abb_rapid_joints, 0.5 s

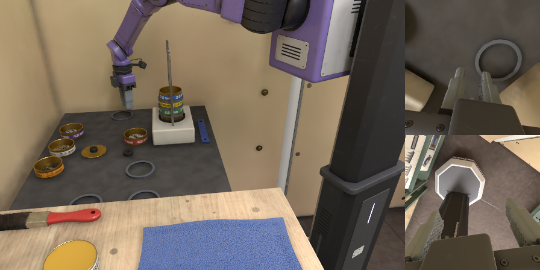R joints 154 31 56 136 -23 -74 77, 291 -80 1126, 0 0 -100, 34 -94 0, 94. L joints 102 24 1 55 6 -54 95, 584 442 850, -1 0 -100, 99 12 -1, 24. Torso joints 826. Base. Camera -528 729 1339, 76 -42 -49, -48 -88 -1
T_ROB_R: MoveAbsJ [154.4,30.9,55.9,136.1,-23.4,-73.6,77.0], vmax, fine, tool0;
T_ROB_R: g_MoveTo 94.0;
T_ROB_L: MoveAbsJ [102.2,23.7,1.4,55.3,5.6,-54.4,94.7], vmax, fine, tool0;
T_ROB_L: g_MoveTo 24.4;
Set_torso [825.9];
Set_base [0.0,0.0,0.0];

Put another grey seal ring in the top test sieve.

T_ROB_R: MoveAbsJ [154.4,30.8,56.0,136.0,-23.3,-73.6,77.0], vmax, fine, tool0;
T_ROB_L: MoveAbsJ [98.5,24.3,2.3,50.4,6.9,-55.4,95.0], vmax, fine, tool0;
Set_base [0.0,-0.1,0.0];
